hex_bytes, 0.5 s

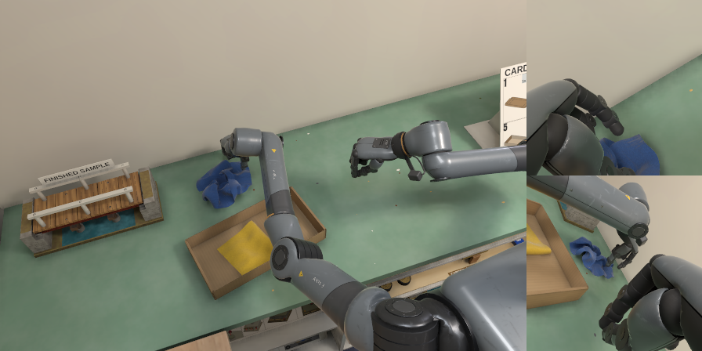R 188 864 706, -24 97 10, -89 -26 37, 0, tips 15 41 123, 24 49 124, 6 45 63, -14 43 56. L -141 971 862, -4 100 4, 47 5 -88, 22, tips 17 -20 124, 26 -73 125, 6 -44 75, -13 -40 66. Camera 1027, -5 77 63, 100 7 0

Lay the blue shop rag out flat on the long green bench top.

800800800800800800FFF8008008008008008008008008008008008007FB80F7F67EF8257BDC50800800800800800800800800800800800800
